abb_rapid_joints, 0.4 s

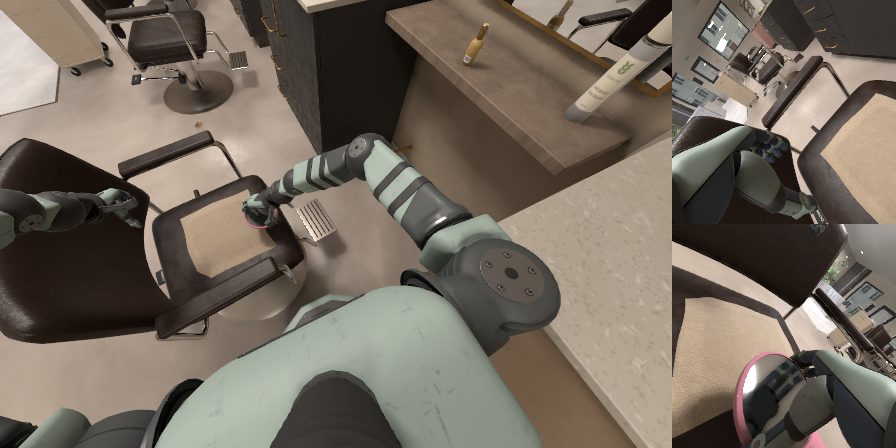R joints 81 5 51 66 9 5 -64, 557 59 92, -3 14 -99, 74 67 8, 81, tips 16 -22 97, 19 100 99, 3 98 101, -12 97 99. L joints 127 42 25 94 27 6 -35, 589 333 273, 1 -1 -100, -99 -10 0, 64, tips 13 -1 105, 18 -78 105, 4 -77 105, -10 -78 102. Torso joints 541. Camera 110 -24 794, 39 -19 -90, -43 -90 0
T_ROB_R: MoveAbsJ [81.1,5.5,51.3,65.7,9.5,4.8,-63.7], vmax, fine, tool0;
T_ROB_R: g_MoveTo 80.6;
T_ROB_R: Set_thumb [15.7,-21.8,97.3];
T_ROB_R: Set_index [18.6,99.6,98.7];
T_ROB_R: Set_middle [2.8,98.3,100.9];
T_ROB_R: Set_ring [-11.5,96.6,99.0];
T_ROB_L: MoveAbsJ [126.7,41.6,25.2,94.2,27.2,6.3,-34.6], vmax, fine, tool0;
T_ROB_L: g_MoveTo 63.5;
T_ROB_L: Set_thumb [12.7,-1.3,104.8];
T_ROB_L: Set_index [17.8,-77.7,105.4];
T_ROB_L: Set_middle [3.6,-77.2,105.2];
T_ROB_L: Set_ring [-10.3,-78.2,102.4];
Set_torso [540.7];

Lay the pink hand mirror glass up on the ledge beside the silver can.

T_ROB_R: MoveAbsJ [87.5,15.4,53.6,69.9,14.7,3.2,-60.4], vmax, fine, tool0;
T_ROB_R: Set_thumb [12.9,3.0,104.3];
T_ROB_R: Set_index [17.4,78.0,105.5];
T_ROB_R: Set_middle [3.8,86.5,103.0];
T_ROB_R: Set_ring [-10.4,91.6,100.7];
T_ROB_L: g_MoveTo 63.3;
T_ROB_L: Set_thumb [12.7,-1.5,104.6];
T_ROB_L: Set_index [17.7,-77.5,106.2];
T_ROB_L: Set_middle [3.6,-77.0,105.2];
T_ROB_L: Set_ring [-10.4,-78.7,102.3];
